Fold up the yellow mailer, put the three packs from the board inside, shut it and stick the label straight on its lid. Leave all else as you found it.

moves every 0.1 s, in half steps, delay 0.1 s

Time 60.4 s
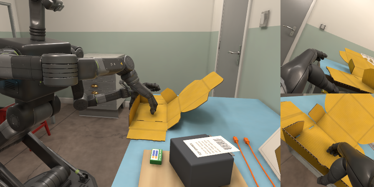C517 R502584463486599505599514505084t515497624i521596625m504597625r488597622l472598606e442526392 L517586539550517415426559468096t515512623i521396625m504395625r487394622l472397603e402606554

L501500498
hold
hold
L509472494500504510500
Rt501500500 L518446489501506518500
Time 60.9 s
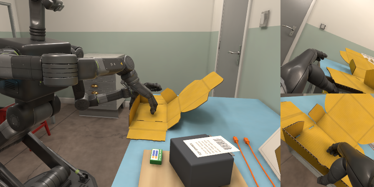C517 R502584463486599505599514505084t515498624i521596625m504597625r488597622l472598606e442526392 L518586539550517415426559468096t515512623i521396625m504395625r487394622l472397603e404606554

Rm500498502 L522434487500508523500
L523440482499508524500
Rt500500501 L529448474501510526500
L535462463501514528500
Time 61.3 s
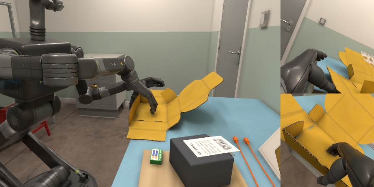C517 R502584464486599505599514505084t516498624i521596625m504597625r488597622l472598606e442526392 L522576537542524413417548472096t515512623i521396625m504395625r487394622l472397603e408599570

L539474457502520531500
Rm500497501 L543482455501522533500t501499501
L547486450501524533500
Rm500496501 L548490449503522532500t502497501
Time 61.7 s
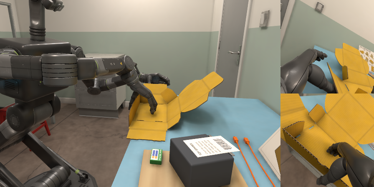C517 R502584464486599505599514505087t515495624i521596625m504598626r488597622l472598606e442526392 L527570530528531409407532483096t514513623i521396625m504395625r487394622l472397603e421587584

Rt499504500 L546496455503522532500t503497501
Rm500496502 L543502465506522532500t503497501
L539508471506522532500
L539510474508522533500t503498501
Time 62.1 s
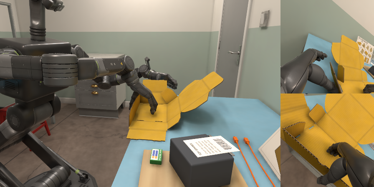C517 R502584464486599506599514505084t515498624i521596625m504597625r488597622l472598606e442526392 L537570520502536407400508501096t514512623i521396625m504395625r487394622l472397603e439578584

L539510474508522533500
L539508474506522532500
Rt500501500 L538508473506520532500
L536508472507522530500
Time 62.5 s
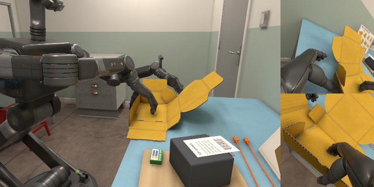C517 R502584464486599505599514505083t515498624i521596625m504596625r488597622l472598606e442526392 L544572516478538410403485517096t516511623i521396625m504395625r487394622l472397603e456571577

L525504466504526521500t503499500
L513500460500532513500
Rt500500501 L507498458498534506500
L501494458496532502500
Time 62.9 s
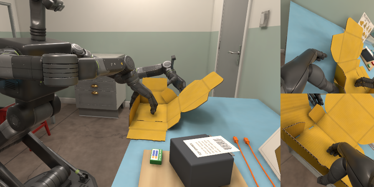C517 R502584464486599505599514505083t515498624i521596625m504596625r488597622l472598606e442526392 L549574510456535417411469534096t517511623i521396625m504395625r487394622l472397603e471562563

L487486470489522494500t501500500i500498499m500499500r500499500l500499499
Rt500502500 L471478486482508487500t500500501
L460472497477500480500t499500500
L457468501476498479500i500496499
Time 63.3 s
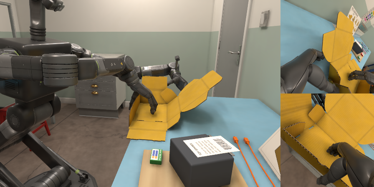C517 R502584463486599506599514505086t515496625i521596625m504597625r488597622l472598606e442526392 L547572504444531423417473549096t517511623i521397625m504395625r487393622l472398603e475559556

L457472498479498482500i500495498
L455476494486500485500t501500500
L452478491491500488500t501501500i501498499
Rm501498501 L453480490496500489500e463524533
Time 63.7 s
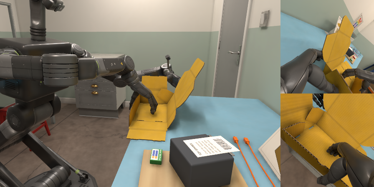C517 R502584464486599505599514505084t515497624i521596625m504596625r488597622l472598606e442526392 L538566504449527418415493551096t515511623i521393624m504394625r487393622l472399604e466570563

L456482489499496492500t501500499
L462482487504490495500
L474482481510478497500i500501501
L487482478513468500500t504498501i500502501
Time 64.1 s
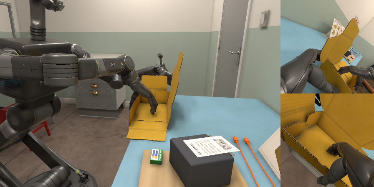C517 R502584463486599505599514505084t515497624i521596625m504596625r488597622l472598606e442526392 L530563502453529417413498549096t515512622i521392623m504394625r487393622l472399604e459574570

Rm500498502 L491486476511462498500t504497502
R491518498502500507500 L491492476508460496500t503495502i500502501
R491520496508500506500t499502500 L490500477500458493500t502495501
R489520494513500502500 L491504478497458490500
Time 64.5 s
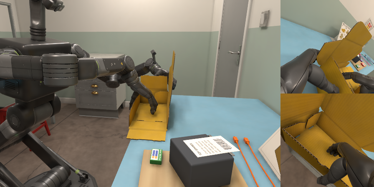C517 R502584463486599506599514505084t515497624i521596625m504596625r488597622l472598606e442526392 L528561498474536410404497527096t517510623i521394624m504394625r487393622l472399604e452574578

R490520493517500500500 L489510482495460486500t501499500i500501500
R490520493520500500500 L488514483496462485500t500499500
R489520494521500498500t500500501 L485522486498464486500
R489522494521500498500m500498502 L486528489500466490500
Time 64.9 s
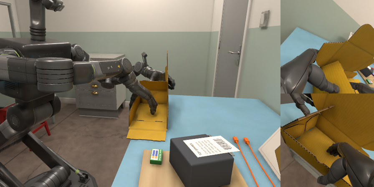C517 R502584463491598515599509506083t515499624i521596625m504596625r488597622l472598606e439529386 L528562495502535406400505499096t519509623i521395624m504394625r487393622l472399604e443578582

R491522496520500500500t500499500 L491540496502470497500i500502500
R492520497517500500500 L494548501503478502500t498500500i500503501
R494520498512500504500 L499538502503486502500i500504501
R493520500 Lt495500499i500504501
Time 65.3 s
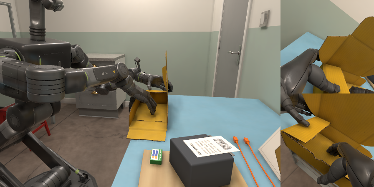C517 R502584462496596526600502506084t515498625i521596625m504597626r488597622l472598606e435534380 L526567494520534408402509482096t521508623i521396624m504394625r487393622l472399604e435588576

Rr499500500 Lt493500500i500506502
Lt492499500
Li500505501
Rm499498501 Lt490499500
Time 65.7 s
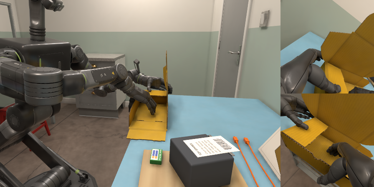C517 R502584462498595530600501506084t515497624i521596625m504596626r488597621l472598606e435535379 L526570495524535409403508478096t523509623i521400625m504394625r487393622l472398604e434590575

Li500504501
Rr498499500 Lt489498500
Lt489498500
Rm499498501 Lt488498499i499504501
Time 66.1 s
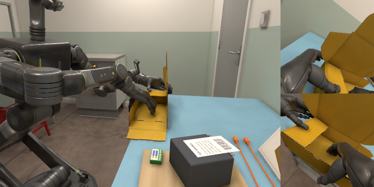C517 R502584462498595530600501506084t515497624i521596625m504596626r488597621l472598606e435535379 L526569495524534409403508478096t522509623i521403626m504394625r487393622l472398604e434590575

Rm500498500 Li499503501
Rr499499501 Lt488498499i500502500
Li500501500
Lt489498500i501500500
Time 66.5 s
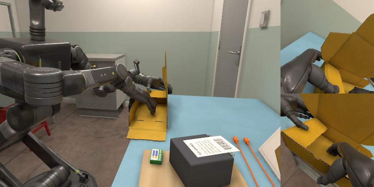C517 R502584462497595530600501506084t515497624i521596625m504596625r488597621l472598606e435535379 L526570494524534409403508477095t518509622i520405627m504394625r487393622l472398604e433590574

Li501501501
Li501501500
Rt501501500 Lt490498499i501501500
Rr498498501 Li501499499
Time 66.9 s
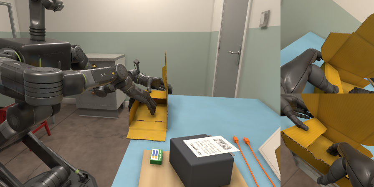C517 R502584462497595530600501506084t515497624i521596625m504597625r488598621l472598606e435535379 L526570494524534409403508477095t516509623i520403627m504394625r487393622l472398603e433590574

Lt490498499
Li500499500
Rr498498502
Rt500499499 Li500502501
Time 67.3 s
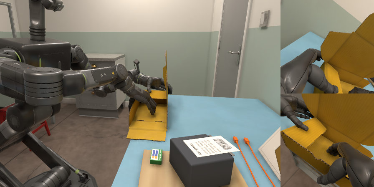C517 R502584462497595530600501506083t516498624i521596625m504597625r488597621l472598606e435535379 L526570494524534409403508477096t516508622i521401626m504394625r487393622l472398603e434590574

Ll500498499
Rt499499500r498497501
hold
Rm499500500 L503508500
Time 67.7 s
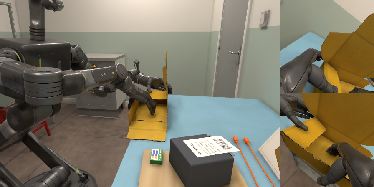C517 R501584462498596529600501506084t516497624i521596625m504595626r488598622l472598606e435535379 L526570494524535409403508477096t514508622i520401626m504394625r487393622l472396603e434590574

Rm500501500 Lt493499500
Rt500501501
Li501501500
Rt500502501m500501500r498496501 Lt494498500
Rt500502500
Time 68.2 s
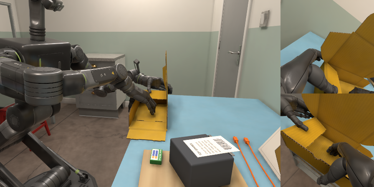C517 R501584462498596529600501506084t515496625i521596625m504595626r488598621l472598606e435535379 L526570494524535409403508478096t514509623i521402626m504394625r487393622l472396602e434590574

Rm500502500
Li500502501
Lt494499500
Rr498495502 Lt495499500i500502500
Li500501500
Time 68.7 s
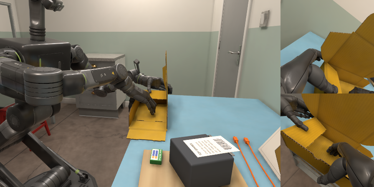C517 R501584462498596529600501506083t515498625i521596625m504596625r487598621l472598606e435535379 L526570494524535409403508478096t514508623i521401626m504394625r487393622l472396602e434590575

hold
Lt495498500
hold
Rt500500499m500499500 Le509474529
Le517446555
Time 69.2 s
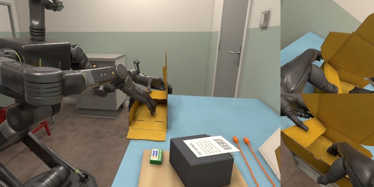C517 R502584462498596529600501506084t515498625i521596625m504597626r487597622l472598606e435535379 L526570495524535409403508478096t515508623i521401626m504394625r487393622l472396602e434590575

Rt500499500r498495501 Le522430564
Lt495499500e524430555
Le523432547
Le521436538
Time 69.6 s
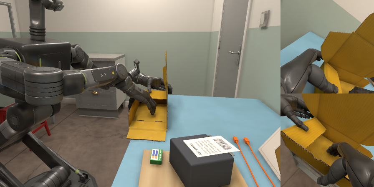C517 R502584462498596529600501506084t515497624i521596625m504596626r487597621l472598606e435535379 L526570494524535409403508478096t515508623i521401626m504394625r487393622l472396602e438578586

Le522440531
Le521444526
Rr499495502 Lt495499499e520446520
Rt500501500 Le515460514
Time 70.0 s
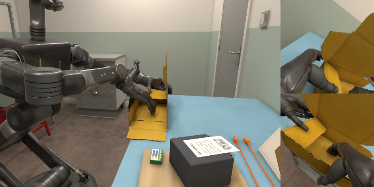C517 R502584462498596529600501506085t515496624i521596625m504596625r487597621l472598606e435535379 L526570494523535409403508478096t515508623i521401626m504394625r487393622l472396602e442565592

Li500502500
Lt493499500
Rr498494501 Li500502501
Lt494499500i500504502
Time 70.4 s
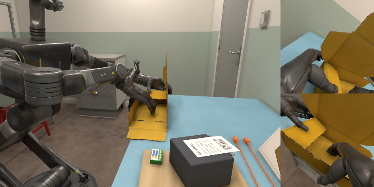C517 R502584462498596529600501506084t515497624i521596625m504596625r488597622l472598606e435535379 L526570494523535409403508478095t515508623i521402626m504394625r487393622l472396602e444560594

Lt495499500i500503501
Li500502500
Rt500501501 Li501499499
Lt495499499
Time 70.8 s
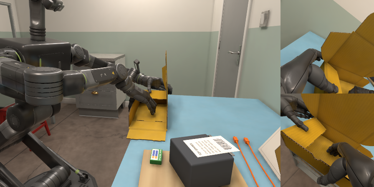C517 R502584462498596529600501506084t515497624i521596625m504596625r487597621l472598606e435535379 L526570494523535409403508478094t515508624i521403627m504394625r487393622l472396602e444560594

Rm500501500 L503506500503498500500
L499508504507486508500
Rt501502500 L496510509511474516500t494499500
L493510512514468518500t493500500i500502501
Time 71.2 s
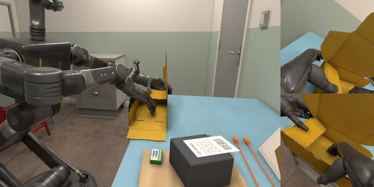C517 R502584462498596529600501506085t515497625i521596625m504596625r487597621l472598606e435535379 L526570495525536410403506476095t516507623i521401626m504394625r487393622l472396602e444560594

Rr499494502 L490508513517466518500t494497501i499506502m500504500r500504500l500503502
L489504512520466517500t495499500i499504501m500502500r500503500l500502501
L487504508521468516500t496498500i500497500m500503500r500503500l500502501
L486502505522470514500i500493499
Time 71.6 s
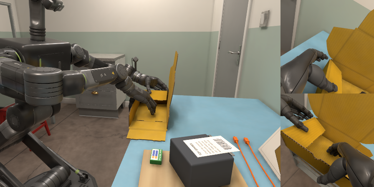C517 R502584462498596529600501506083t516498625i521596625m504597625r488597622l472598606e435535379 L524572497538548421411498455088t514504624i521406627m504397625r487396622l472398604e446563591

Rt499500500r498494502 L485502504524470515500t496498501i500496499m500503500r500503500l500501500
L487500500527474518500l500499500
Rt499499499 L491500496529478521500t497499500i500498499m500502500l499500500e555506439
Rr498494501 L493502492529482524500t499501499i500498499m500503500r500502500l499499500
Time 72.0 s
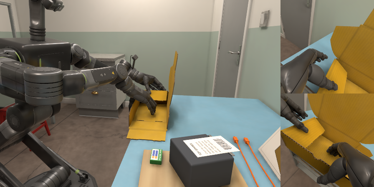C517 R502584462498596529600501506083t515498625i521596625m504597625r488597622l472598606e435535379 L522572499546561436420497440087t515503625i521402627m504399625r487399622l473402606e453568582

L493502492528482526500t499501499m500504500r500504500l500502501
L492502491528482526500i501497498
L491500488526484525500t498498499i501496498m500503500r500504500l500502501e553482435
L491498486523486522500i500495498e562428467
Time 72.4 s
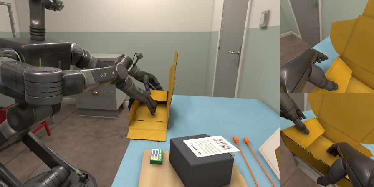C517 R502584462498596529600501506084t515497624i521596625m504597625r488597622l472598606e435534380 L520573498541580457431497428084t517503625i521405627m504403625r487403622l472403606e464568569

L493498490523486520500t498497500i500493498e563380492
Rt500500501 L496498499523486520500t499485501i500501500m500505500e555364496
L498502499521488526500t500472500i500509501m500509500e543378482
L500504493522490531500i500509501r500503500l500503501e535396466
